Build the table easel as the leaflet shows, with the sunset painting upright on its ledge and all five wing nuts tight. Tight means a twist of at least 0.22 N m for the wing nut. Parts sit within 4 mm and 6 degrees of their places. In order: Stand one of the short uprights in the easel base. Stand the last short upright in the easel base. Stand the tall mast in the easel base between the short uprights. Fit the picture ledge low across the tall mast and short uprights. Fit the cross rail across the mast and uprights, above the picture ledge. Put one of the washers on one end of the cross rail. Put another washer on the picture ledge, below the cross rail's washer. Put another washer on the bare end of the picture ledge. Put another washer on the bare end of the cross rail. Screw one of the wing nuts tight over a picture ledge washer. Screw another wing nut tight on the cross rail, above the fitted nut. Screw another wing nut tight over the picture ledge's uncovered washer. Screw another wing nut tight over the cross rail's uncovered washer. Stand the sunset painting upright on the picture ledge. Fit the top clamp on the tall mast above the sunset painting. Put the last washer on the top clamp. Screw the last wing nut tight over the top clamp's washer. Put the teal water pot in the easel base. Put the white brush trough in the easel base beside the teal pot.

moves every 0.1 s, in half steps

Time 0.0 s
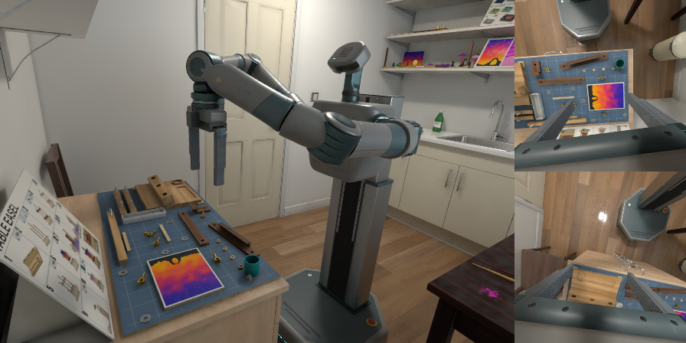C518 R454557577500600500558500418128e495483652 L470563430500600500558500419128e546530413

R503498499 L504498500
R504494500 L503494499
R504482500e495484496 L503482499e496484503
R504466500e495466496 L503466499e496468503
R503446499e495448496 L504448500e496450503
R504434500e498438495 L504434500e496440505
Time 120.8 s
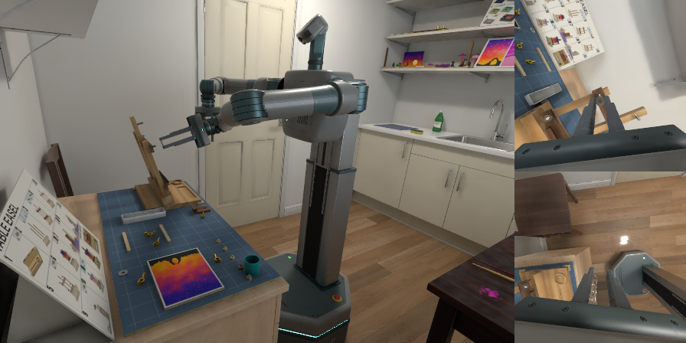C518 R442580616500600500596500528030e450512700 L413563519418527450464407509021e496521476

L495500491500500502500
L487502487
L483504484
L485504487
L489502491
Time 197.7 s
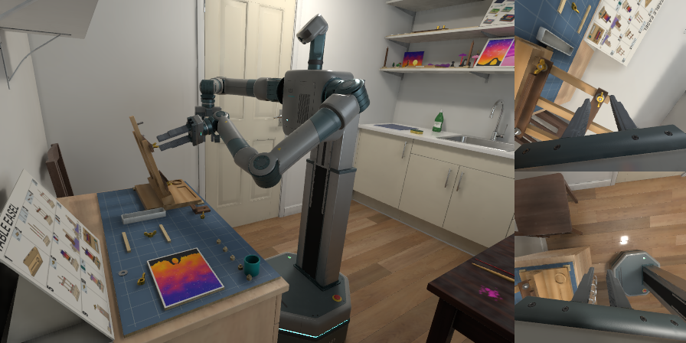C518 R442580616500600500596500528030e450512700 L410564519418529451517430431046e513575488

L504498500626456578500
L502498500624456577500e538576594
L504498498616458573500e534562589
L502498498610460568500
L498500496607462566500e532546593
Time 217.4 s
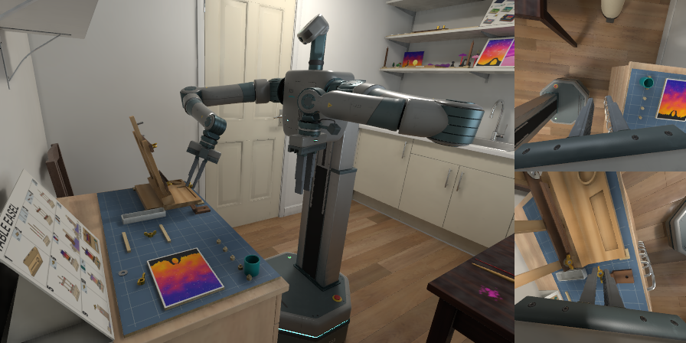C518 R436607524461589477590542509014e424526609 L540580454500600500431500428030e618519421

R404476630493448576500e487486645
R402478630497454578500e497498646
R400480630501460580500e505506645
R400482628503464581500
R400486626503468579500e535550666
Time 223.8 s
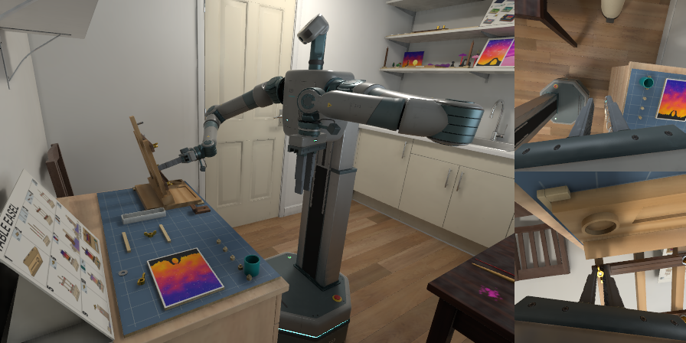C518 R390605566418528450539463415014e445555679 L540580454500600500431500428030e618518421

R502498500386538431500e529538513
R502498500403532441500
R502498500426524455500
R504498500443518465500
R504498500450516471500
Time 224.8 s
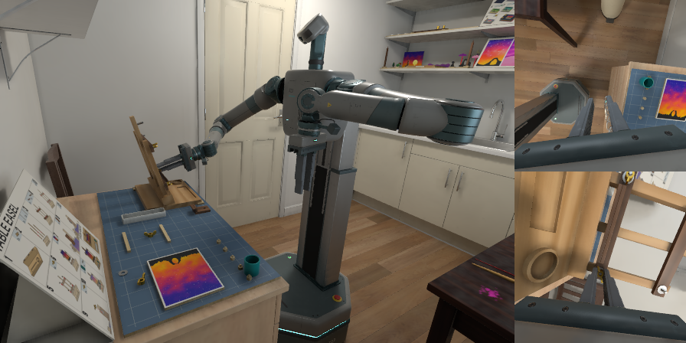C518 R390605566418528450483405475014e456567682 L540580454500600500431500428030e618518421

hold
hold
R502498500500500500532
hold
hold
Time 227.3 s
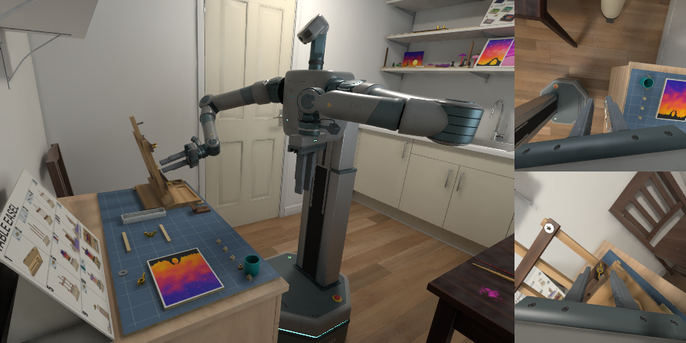C518 R395603569418528450488577563046e436539674 L540580454500600500431500428030e618518421

R500498502626458578500e468454455
R502498502628458578500
R500498500628458576500e465444445
R500498502628458576500
R502498500626458576500e466440433
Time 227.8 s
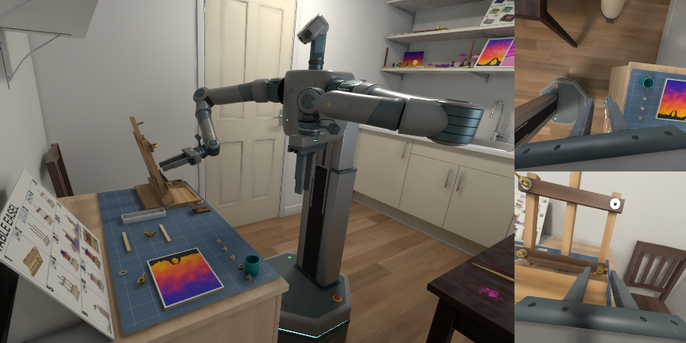C518 R395603569418528450445484582046e430530664 L540580454500600500431500428030e618518421

R498500500626458576500
R490502495628458576500
R483504492628458578500e480464436
R475504488628458578500e488482457
R477506488609464566500e494496475
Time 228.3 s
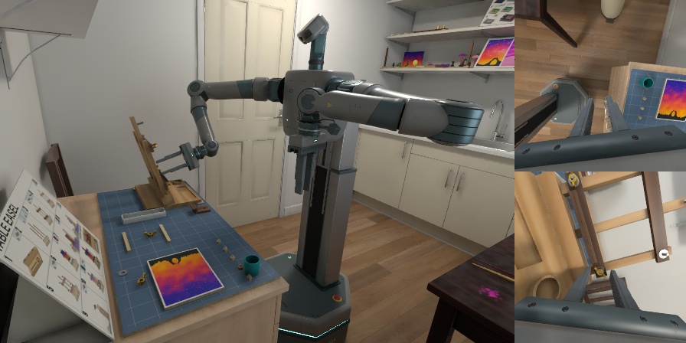C518 R392604568418527450462409513046e425520651 L540580454500600500431500428030e618518421

R485504493570476543500e497500486
hold
hold
hold
hold
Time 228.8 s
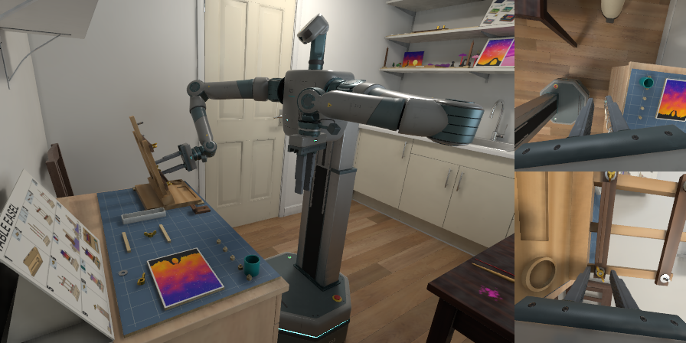C518 R390605567418528450474404490046e425520650 L540580454500600500431500428030e618518421

R502498502500500500460
R502498502500500500460
R502498502500500500471
hold
R502498502496502498500
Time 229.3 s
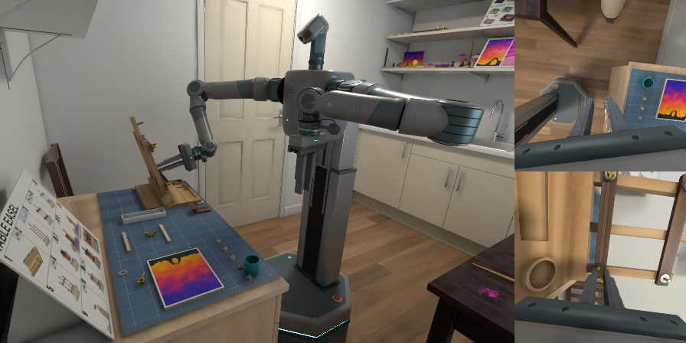C518 R390605567418528450474404489014e425520650 L540580454500600500431500428030e618518421

R502498500464512479500
R502500500424526455500
R502500502391536434500e524554566
R502500502378540425500
R502498502374542422500
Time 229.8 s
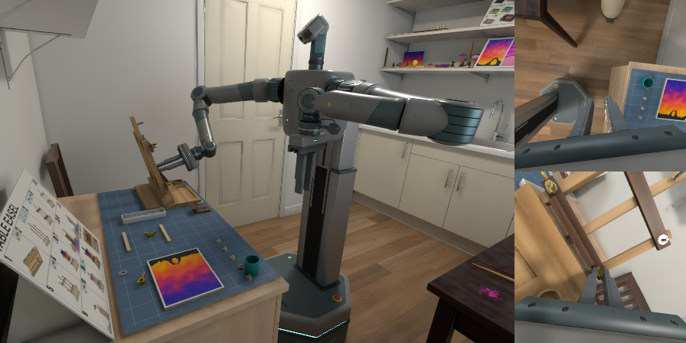C518 R390605567418528450447430548014e428527659 L540580454500600500431500428030e618518421

R502498502372544422500e529554555
R502498502372544422500
R502498502372544422500
R502498502372544424500e529550537
R502498502372544424500
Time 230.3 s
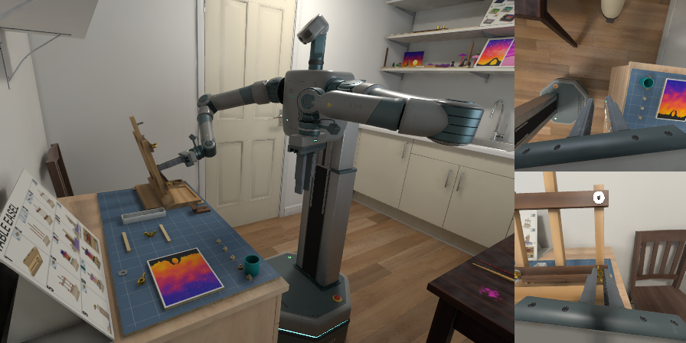C518 R390605567418528450457527586014e434539670 L540580454500600500431500428030e618518421

R502498502372544424500
R502498502372542422500e528542527
R502498502372542422500
R502498502372544422500
R502498502372544422500e526540518
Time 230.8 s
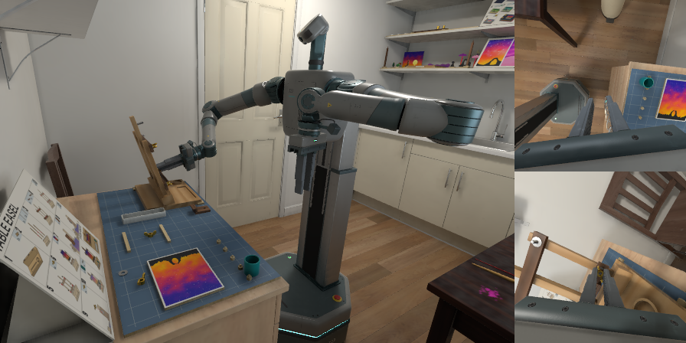C518 R390605566418528450514594530014e440548676 L540580454500600500431500428030e618519421

R502500502372544422500
R502500502372542422500
R502500502372542422500e529538517
R502500502372542422500
R502500502372544422500
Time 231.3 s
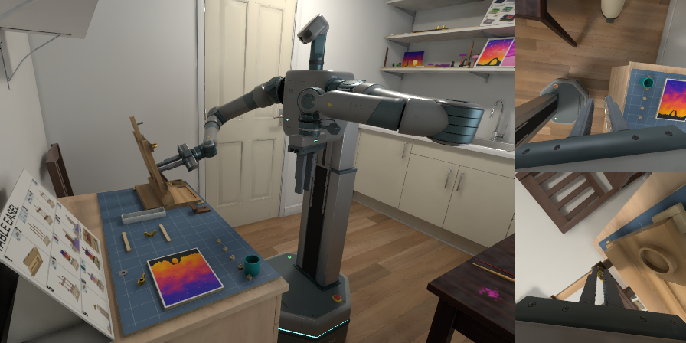C518 R390605567418527450555559441014e446556680 L540580454500600500431500428030e618518421

R502500502373544420500e533544511
R502500502373542420500
R502500502372542422500e535544511
R502500502372542422500
R502500500372544422500
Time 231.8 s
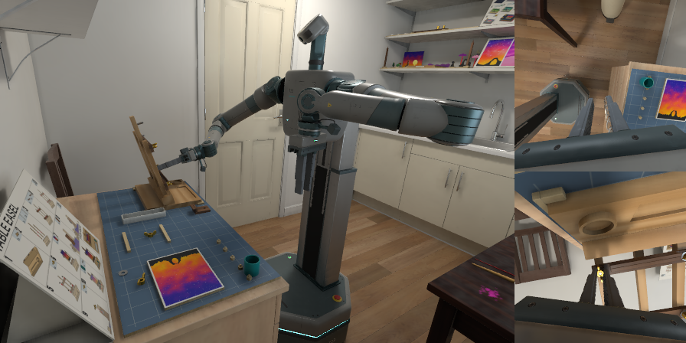C518 R390605567418528450537459417014e454565682 L540580454500600500431500428030e618519421

R502500500372542422500e548558502
R502500500372542422500
R502500502376542425500e555560497
R502500502409532444500
R502500502449518469500
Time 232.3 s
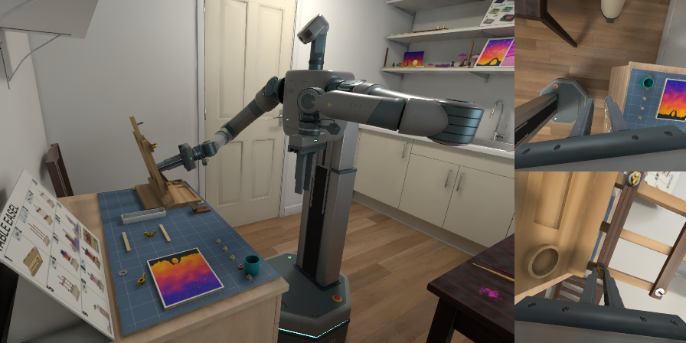C518 R390605567418528450484405474014e464577683 L540580454500600500431500428030e618518421

hold
R502500502494502497500
hold
hold
hold
R502498502500500500532
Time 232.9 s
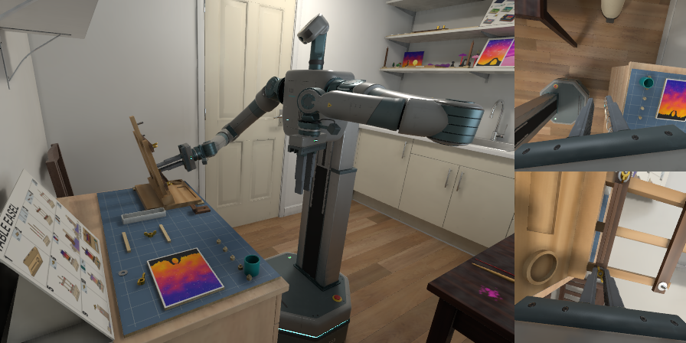C518 R390605567418527450481404479014e466579682 L540580454500600500431500428030e618518421

hold
hold
R500498500
R502498502519494510500
R508496505555480533500e467464505
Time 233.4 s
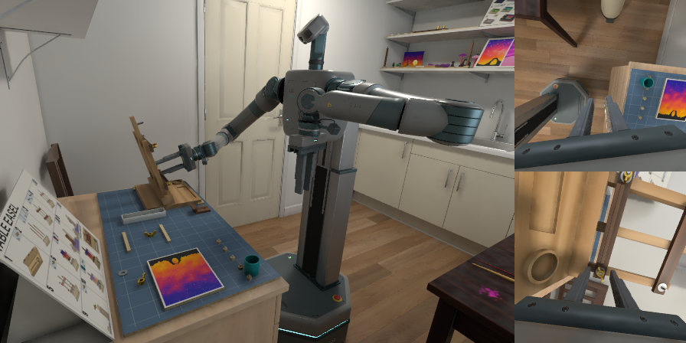C518 R390605567418528450484405474046e466579682 L540580454500600500431500428030e618518421

R513492509593468557500e453442510
R521490514616460571500e449432513
R523490514624458575500e453434510
R521492514626458576500e455438504
R513494509626458576500e458444498
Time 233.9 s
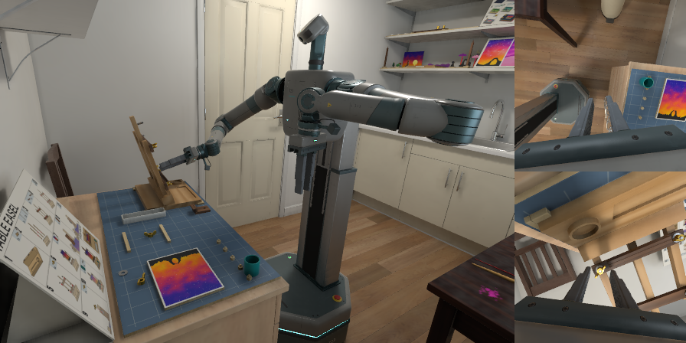C518 R394604569418527450537459417046e457567685 L540580454500600500431500428030e618519421

R507496507626458576500e461450492
R504498502626458576500e463456489
R502498502628458576500
R502498500628458576500
R500498502628458576500e465458483
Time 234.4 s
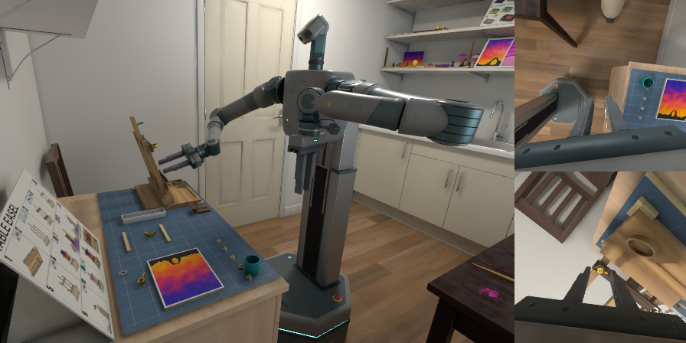C518 R395603569418528450555558440046e449558683 L540580454500600500431500428030e618518421

R502498502626456576500
R500498502626456576500
R502500502626456576500e470462481
R500498502628458578500
R502498502628458578500e468462475
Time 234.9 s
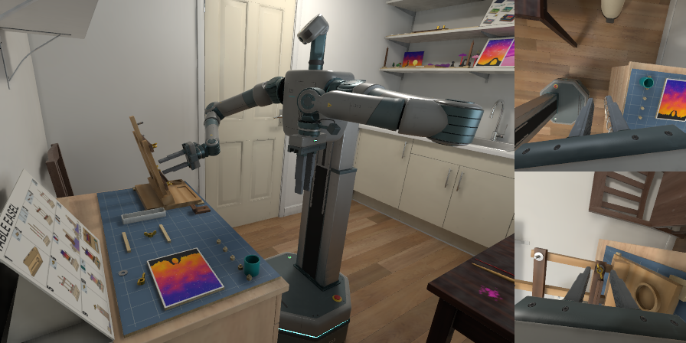C518 R394603569418528450515595528046e443549680 L540580454500600500431500428030e618519421

R502498500628458578500
R502498500626458576500e470460473
R500498500626456576500
R500498502626456576500e471458469
R500498502628456578500
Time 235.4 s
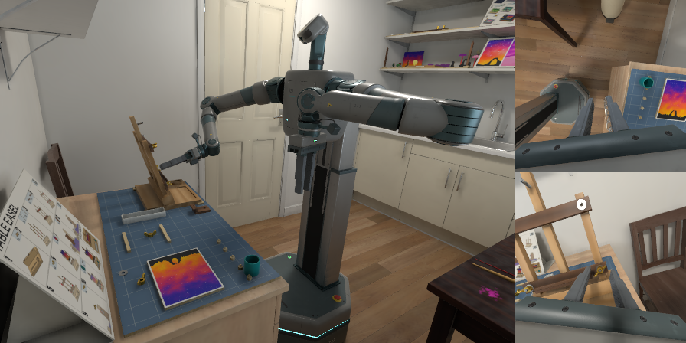C518 R394603569418528450458530586046e438542675 L540580454500600500431500428030e618518421

R502498500628458578500e467456461
R502498502628458578500
R498498500626458576500e468452451
R490502495626458576500
R483504490626458576500e464446432
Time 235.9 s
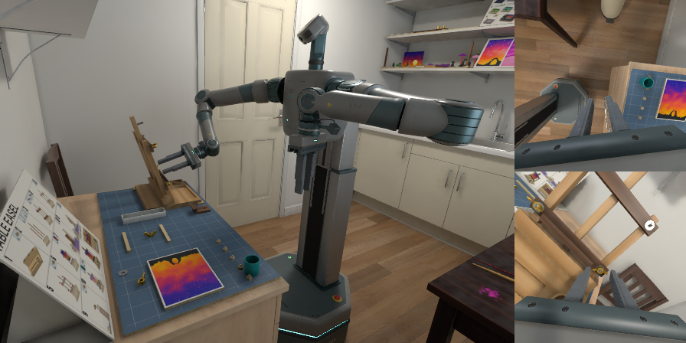C518 R394604569418527450446433551046e432533667 L540580454500600500431500428030e618518421

R477506486628458576500e463446418
R477506488608464566500e468450427
R485502493572476543500
L502498502
hold
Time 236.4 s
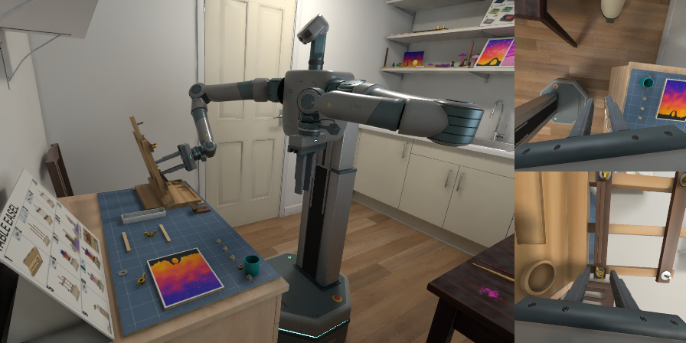C518 R390605567418528450472404493046e426524655 L540580454500600500431500428030e618519421

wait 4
R500500500
hold
hold
hold
R502498500500500500460
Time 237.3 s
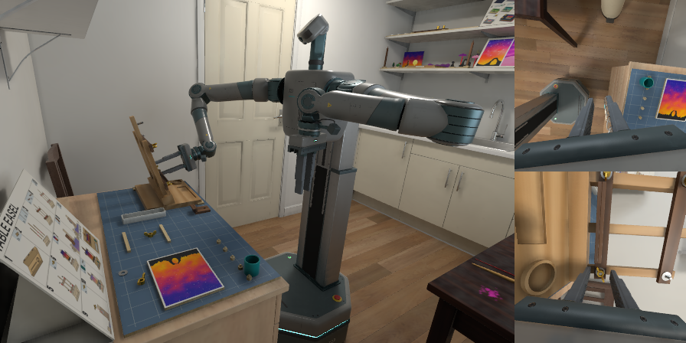C518 R390605566418528450471404493046e426524655 L540580454500600500431500428030e618519421

R502498500500500500460
R502498500500500502460
R502498502500500500482
R502500502496502498500
R502500502464512479500
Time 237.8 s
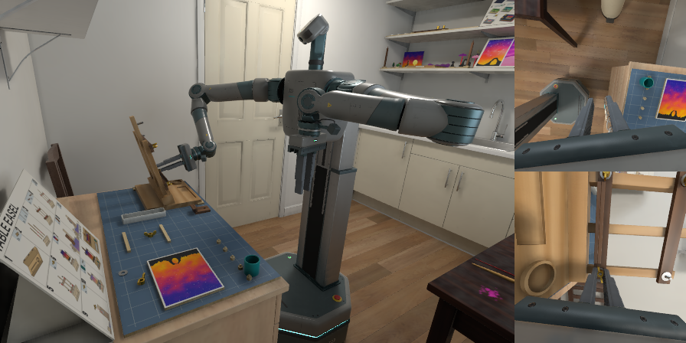C518 R390605566418528450471404494014e426524655 L540580454500600500431500428030e618519421

R502500502426526455500e517536540
R502500502395536436500
R502500502380540427500
R502500502376542425500e529554553
R502500502374542424500
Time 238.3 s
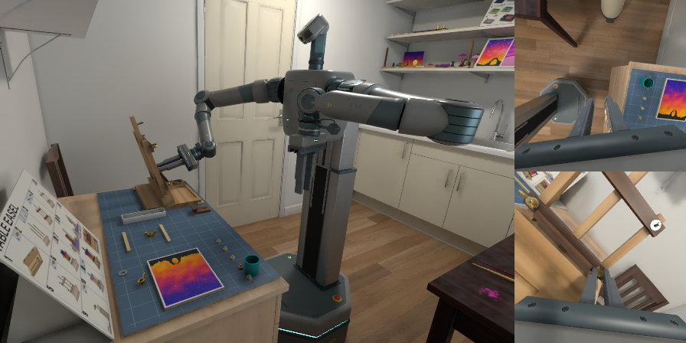C518 R390605566418528450444448564014e431533664 L540580454500600500431500428030e618518421

R502500502374542424500e527546539
R502500502374542424500
R502500502374542422500
R502500500374542422500e527542531
R502500502374542422500
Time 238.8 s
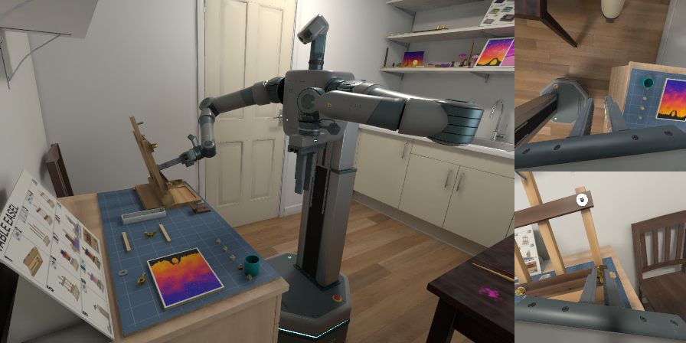C518 R390605566418528450466546582014e437543672 L540580454500600500431500428030e618519421

R502500500374542422500
R502500500374542424500e528544521
R502500500374542424500
R502500500374542424500e526538518
R502500500374542422500
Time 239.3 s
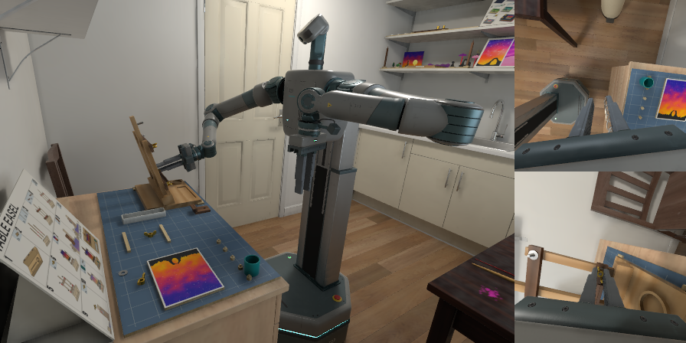C518 R390605566418527450524596514014e443552677 L540580454500600500431500428030e618518421

R502500500374542422500
R502500500374542422500e531542515
R502500500374542424500
R502500500376542425500e531542511
R502500500376542425500
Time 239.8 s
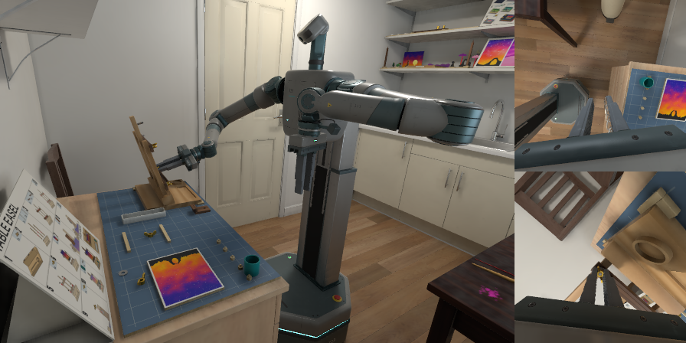C518 R390605566418527450556545431014e449560680 L540580454500600500431500428030e618518421

R502498500376542423500e535544509
R502498500374542422500
R502498500374542424500e542550506
R502498500374542424500
R502498500374542424500e550558501
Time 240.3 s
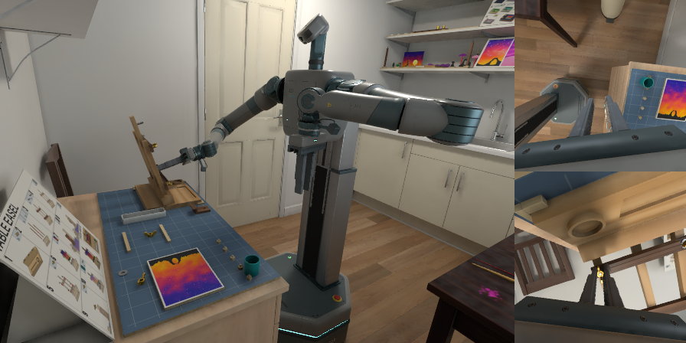C518 R390605566418528450529447421014e458570682 L540580454500600500431500428030e618518421

R502498500374542424500
R502500502380540429500e561568493
R502500502410530448500
R502500502449518469500
hold
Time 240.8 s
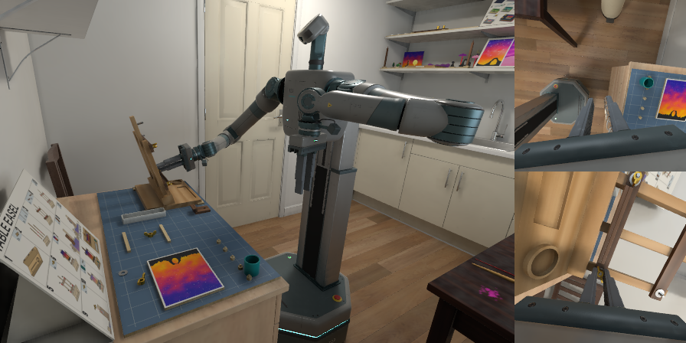C518 R390605566418527450486405470014e468582682 L540580454500600500431500428030e618519421

hold
hold
hold
R502500502500500500532
hold
hold
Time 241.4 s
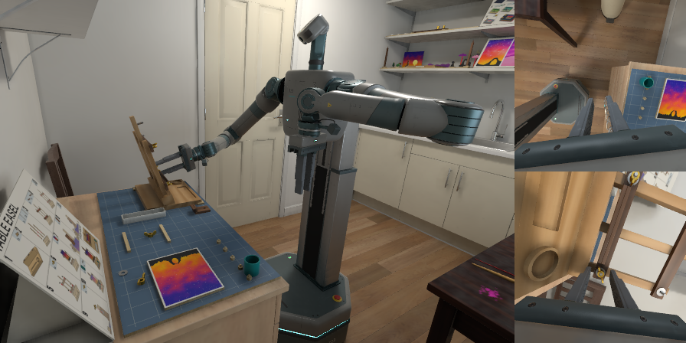C518 R390605566418528450486405471046e469583681 L540580454500600500431500428030e618519421

hold
R504496502519494512500
R508494505555480533500e465460509
R513492509593468557500e448438515
R519490514616460569500e442426519
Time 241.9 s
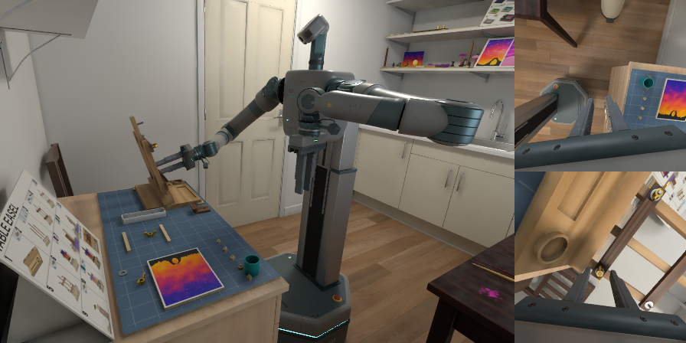C518 R391604567418527450508419442046e465578683 L540580454500600500431500428030e618519421

R523492516624458575500e446428515
R521492514626458576500e451432508
R515494511626458576500e456440502
R507496507626458576500e456446494
R504498504628458576500e459452490
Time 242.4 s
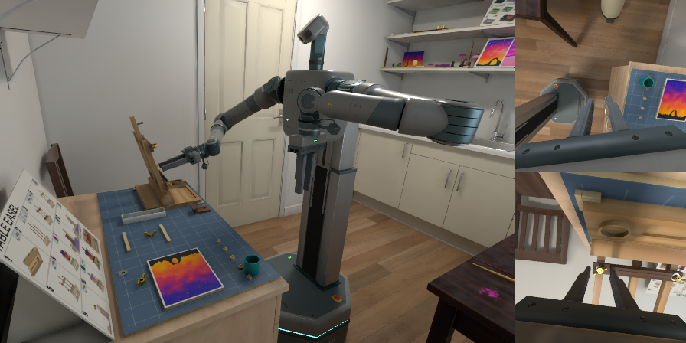C518 R394604569418528450553507416046e455565685 L540580454500600500431500428030e618518421

R502498502628458576500
R500498502628458576500
R502498500626456576500e465458485
R502498500626456576500
R502498500626456576500
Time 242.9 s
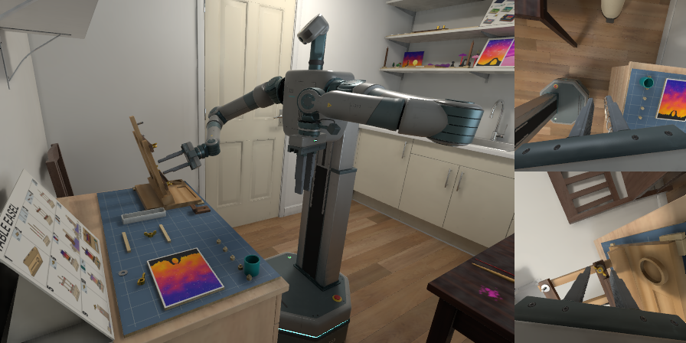C518 R394603569418528450542588480046e448556682 L540580454500600500431500428030e618519421

R500500502628458578500e468460479
R500500502628458578500
R500498502628458578500
R502498502626458576500e470460479
R502498500626458576500
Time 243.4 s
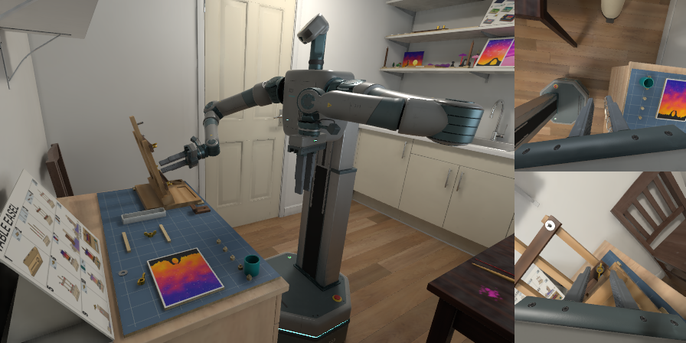C518 R394604569418528450485574565046e442548678 L540580454500600500431500428030e618518421

R502498500626456576500
R502498500628456576500e470460471
R500498502628458576500
R502498502628458578500e467456461
R502498502626458578500
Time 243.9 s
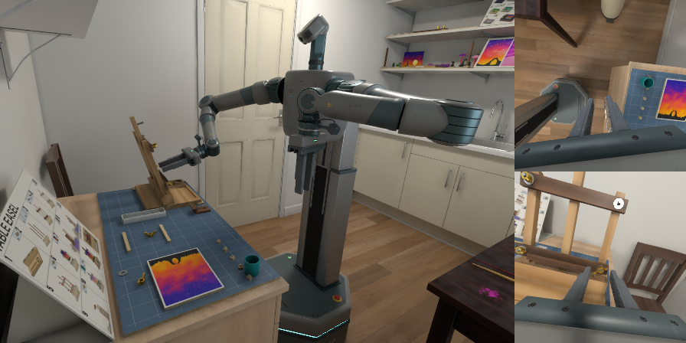C518 R394604569418528450445480581046e436540673 L540580454500600500431500428030e618519421

R498498500626456576500
R490502495626458576500e466452449
R483504490628458576500e464448436
R477506486628458578500e462448426
R475504488608464566500e468452429
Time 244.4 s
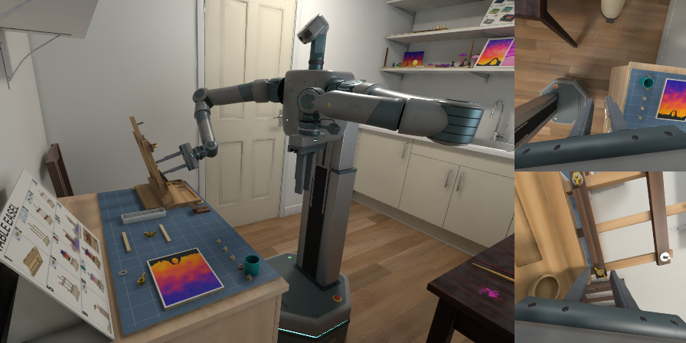C518 R392605567418527450464407509046e430530663 L540580454500600500431500428030e618518421

R485504493572476543500e480468454
R492500497e490482477
Re497496490
hold
hold
R502498502500500500460
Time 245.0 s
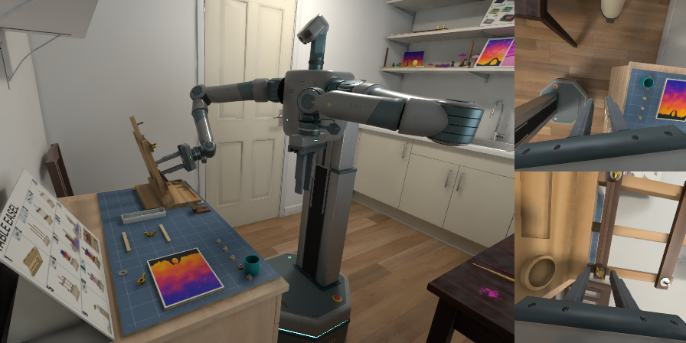C518 R390605566418528450476404485046e427526657 L540580454500600500431500428030e618518421

R502498502500500500460
R502498502500500500460
R502498502498500500483
R502500502494502497500
R502500500464512477500
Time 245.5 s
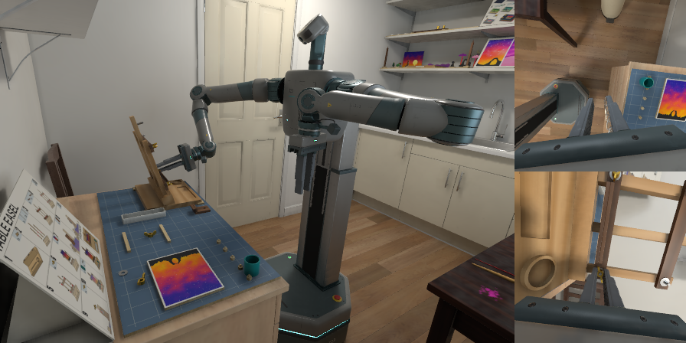C518 R390605566418528450476404486014e427526657 L540580454500600500431500428030e618518421

R502500500426526453500
R502500500391536434500e524548546
R502500502376542427500
R502500502372542422500
R502500502372542422500e530550543
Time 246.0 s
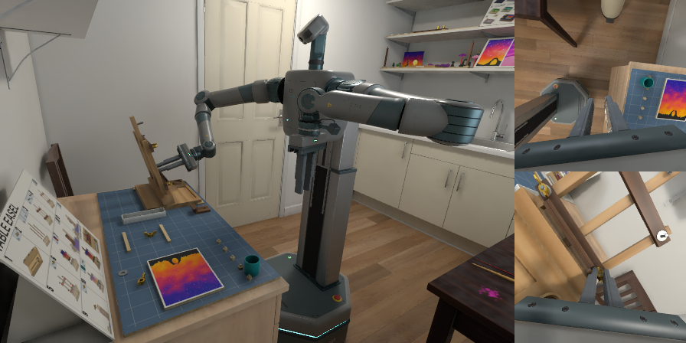C518 R390605566418527450446434553014e432535666 L540580454500600500431500428030e618518421

R502500502372542422500
R502500500372544422500
R502500500371544420500e528546529
R502500500371544420500
R502500500370542422500
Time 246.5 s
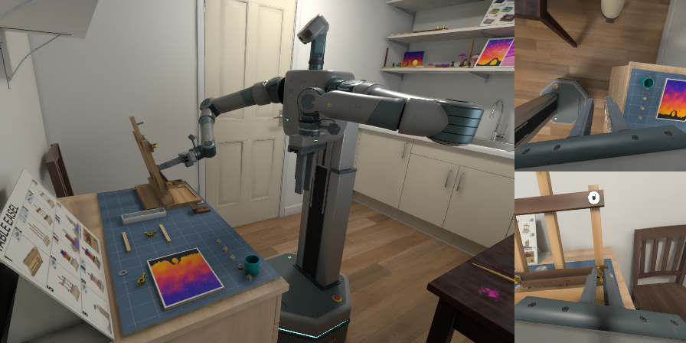C518 R390605566418528450459533585014e438545673 L540580454500600500431500428030e618519421

R502500500372542422500e528542521
R502500500372542422500
R502500500372542422500
R502500500372544422500e529542517
R502500500372542422500
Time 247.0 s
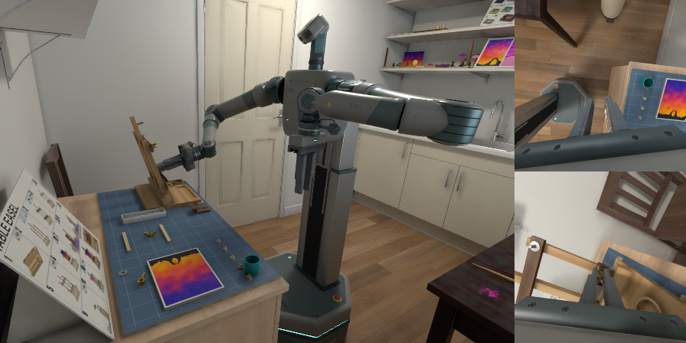C518 R390605566418527450517595525014e444554678 L540580454500600500431500428030e618518421

R502500500372542422500
R502500500372542422500e533544513
R502500500372542422500
R502500500372542422500e533544509
R502500500370542422500
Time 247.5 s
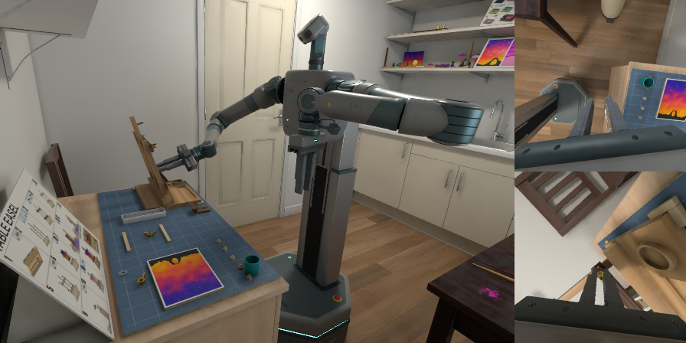C518 R390605566418527450556554437014e451563681 L540580454500600500431500428030e618518421

R502500500370542422500
R502500500370542422500e546554504
R502500500372542422500
R502500500372542422500
R502500500372542422500e561568495
